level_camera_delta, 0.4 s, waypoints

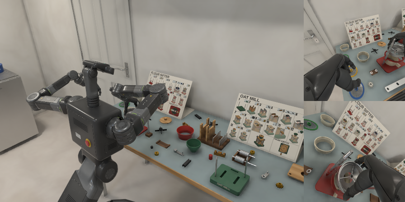R -188 840 1504, -1 100 -2, 73 2 69, 96, tips 15 -13 122, 21 103 125, 4 102 126, -13 97 122, -28 98 106. L -456 777 1654, 33 88 -33, -71 0 -71, 21, tips 15 -22 124, 16 -73 125, 6 -43 75, -10 -40 66, -22 -39 60. Base. Camera 991, -3 46 89, 100 6 0

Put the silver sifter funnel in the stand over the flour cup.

R500521499500500500490t499518505i499493502m500492501r500499500l500500500 L500501500500500500501t500500500i500500500m500499500r500501500l500500500 B500500500
